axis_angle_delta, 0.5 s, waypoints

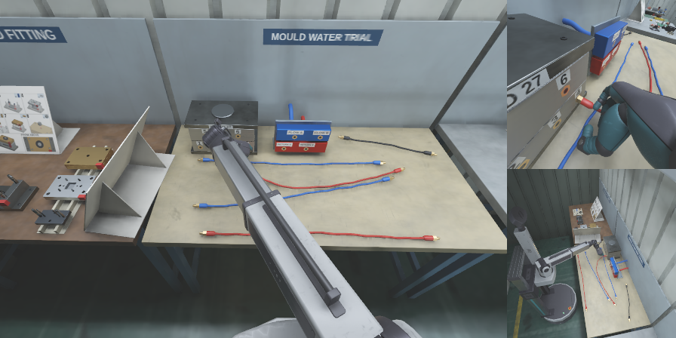R 797 258 65, 42 22 -88, 17 -97 -16, 15, tips 17 24 104, 17 71 105, 6 36 86, -8 32 78, -18 32 70. Base. Camera 33 174 822, 66 1 -75, 2 -100 0

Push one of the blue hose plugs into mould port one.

position: -1.4 16.6 -1.5; rotation: -0.14 -0.28 0.95 25.1; gripper: 1.5; thumb: 0.0 0.0 0.0; index: 0.0 0.0 0.0; middle: 0.0 0.0 0.0; ring: 0.0 0.0 0.0; little: 0.0 0.0 0.0
base: 0.0 0.0 0.0
